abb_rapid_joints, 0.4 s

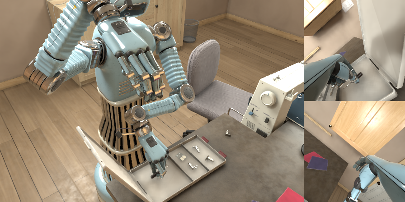R joints 92 71 -21 95 72 -108 35, 540 -259 546, 0 0 -100, 100 0 0, 108, tips 16 23 126, 25 155 127, 7 155 127, -11 156 122, -28 156 103. L joints 52 5 -67 97 -4 -98 80, 476 -149 38, 0 0 -100, -100 0 0, 0, tips 18 -80 126, 17 -104 127, 7 -71 79, -10 -64 58, -22 -63 51. Torso joints 355. Camera 984 -565 891, -63 49 -60, 61 79 0
T_ROB_R: MoveAbsJ [92.4,71.2,-21.0,95.3,71.7,-108.2,35.3], vmax, fine, tool0;
T_ROB_R: g_MoveTo 108.0;
T_ROB_R: Set_thumb [16.1,22.8,126.3];
T_ROB_R: Set_index [24.9,155.2,127.3];
T_ROB_R: Set_middle [6.5,155.1,127.3];
T_ROB_R: Set_ring [-11.4,155.8,122.5];
T_ROB_R: Set_little [-28.0,155.9,103.0];
T_ROB_L: MoveAbsJ [52.3,4.8,-67.1,96.7,-4.2,-97.6,80.0], vmax, fine, tool0;
T_ROB_L: g_MoveTo 0.0;
T_ROB_L: Set_thumb [18.3,-80.2,126.1];
T_ROB_L: Set_index [17.0,-104.0,127.0];
T_ROB_L: Set_middle [6.7,-71.2,79.5];
T_ROB_L: Set_ring [-10.0,-64.4,57.7];
T_ROB_L: Set_little [-22.0,-62.9,50.9];
Set_torso [355.1];

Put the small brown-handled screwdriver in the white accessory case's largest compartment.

T_ROB_L: MoveAbsJ [51.3,5.0,-68.1,95.2,-4.9,-95.3,80.9], vmax, fine, tool0;
T_ROB_L: Set_thumb [16.2,-84.4,125.0];
T_ROB_L: Set_index [17.7,-98.7,125.9];
T_ROB_L: Set_middle [6.8,-69.6,76.4];
T_ROB_L: Set_ring [-10.3,-65.0,58.3];
T_ROB_L: Set_little [-21.3,-63.0,50.6];
